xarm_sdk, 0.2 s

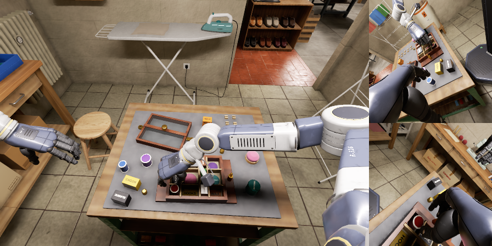R 376 13 101, 0 1 -100, -10 99 1, 23, tips 15 21 125, 15 73 125, 6 44 72, -10 41 65, -21 39 58. L 430 364 211, 0 0 -100, 3 100 0, 96, tips 15 12 123, 21 -106 124, 4 -106 125, -13 -107 122, -28 -104 102. Base. Camera 112 -6 697, 67 -6 -74, -9 -100 0
right.set_servo_cartesian([376.2, 13.1, 101.3, 179.7, -0.1, -174.2])
right.set_gripper_position(200)
right.move_thumb(15.0, 20.7, 124.7)
right.move_index(14.9, 72.9, 125.5)
right.move_middle(6.3, 43.5, 72.3)
right.move_ring(-9.7, 40.5, 64.6)
right.move_little(-21.4, 38.8, 58.4)
left.set_servo_cartesian([429.6, 363.9, 210.9, -180.0, 0.1, 178.3])
left.set_gripper_position(850)
left.move_thumb(15.0, 12.0, 123.1)
left.move_index(21.1, -105.7, 124.2)
left.move_middle(4.0, -106.2, 125.3)
left.move_ring(-12.5, -106.9, 121.5)
left.move_little(-28.1, -104.4, 102.2)
base.move(0.0, 0.0, 0.0)

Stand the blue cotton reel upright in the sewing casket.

right.set_servo_cartesian([396.2, 45.7, 118.2, 180.0, -0.2, -184.2])
right.set_gripper_position(237)
right.move_thumb(14.9, 17.7, 124.7)
right.move_index(14.9, 76.0, 125.5)
right.move_middle(6.1, 43.4, 74.1)
right.move_ring(-9.8, 40.5, 65.6)
right.move_little(-21.2, 38.8, 58.6)
left.set_servo_cartesian([429.6, 363.8, 211.3, -180.0, 0.1, 178.3])
